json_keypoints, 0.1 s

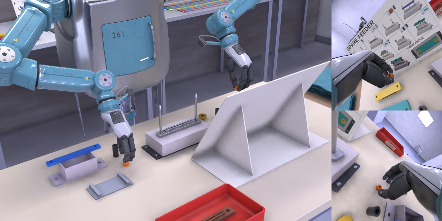R 433 -210 41, 0 0 -100, 99 -14 0, 31, tips 15 24 124, 23 70 125, 6 71 125. L 459 221 158, 1 0 -100, -99 -14 -1, 9, tips 13 -31 124, 24 -54 126, 6 -55 126. Base. Camera 1405 -694 713, -75 49 -44, 56 83 -3
{"right": {"points": [432.9, -210.0, 160.9, 407.3, -206.3, 41.0, 458.0, -213.3, 40.9], "thumb": [15.3, 24.3, 124.2], "index": [23.5, 70.4, 125.4], "middle": [5.9, 70.6, 125.3]}, "left": {"points": [458.0, 220.4, 277.6, 444.5, 218.5, 157.6, 472.9, 222.5, 157.7], "thumb": [13.3, -30.8, 124.2], "index": [24.0, -54.5, 126.1], "middle": [5.8, -54.6, 125.7]}, "base": [0.0, 0.0, 0.000]}

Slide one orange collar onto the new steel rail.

{"right": {"points": [432.6, -210.1, 142.9, 407.7, -206.3, 22.9, 457.7, -213.2, 22.9], "thumb": [15.3, 23.3, 124.2], "index": [24.5, 70.4, 125.4], "middle": [6.0, 70.1, 124.6]}, "left": {"points": [458.1, 220.5, 277.6, 448.9, 219.2, 157.6, 468.7, 222.0, 157.7], "thumb": [15.9, -47.0, 119.3], "index": [20.9, -42.1, 121.3], "middle": [5.5, -48.5, 122.7]}}
